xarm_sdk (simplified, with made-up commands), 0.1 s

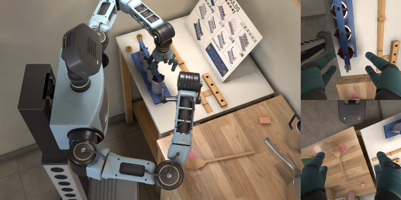R 411 -18 268, 0 0 -100, 0 100 0, 112, tips 19 -66 131, 19 66 131, -19 66 131, -19 -66 131. L 341 275 173, 0 -1 -100, 97 25 0, 66, tips 19 40 131, 19 -42 131, -19 -43 131, -19 44 132. Base. Camera 276 -747 1550, 1 53 -85, 100 -1 0
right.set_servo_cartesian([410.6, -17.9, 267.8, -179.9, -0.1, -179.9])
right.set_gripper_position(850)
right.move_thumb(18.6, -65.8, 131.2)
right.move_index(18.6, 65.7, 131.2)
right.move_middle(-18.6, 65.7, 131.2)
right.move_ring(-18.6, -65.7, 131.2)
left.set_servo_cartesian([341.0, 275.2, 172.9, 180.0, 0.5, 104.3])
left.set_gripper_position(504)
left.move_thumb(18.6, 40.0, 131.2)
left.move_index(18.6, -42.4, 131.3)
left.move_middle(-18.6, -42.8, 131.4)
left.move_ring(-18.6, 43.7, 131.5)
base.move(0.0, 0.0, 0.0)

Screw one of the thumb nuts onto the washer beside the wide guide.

right.set_servo_cartesian([410.5, -17.3, 267.9, -179.9, 0.0, -180.0])
left.set_servo_cartesian([314.0, 367.0, 178.1, 180.0, 0.0, 107.8])
left.set_gripper_position(352)
left.move_thumb(18.6, 28.0, 131.2)
left.move_index(18.6, -31.4, 131.3)
left.move_middle(-18.6, -31.8, 131.4)
left.move_ring(-18.6, 32.7, 131.5)
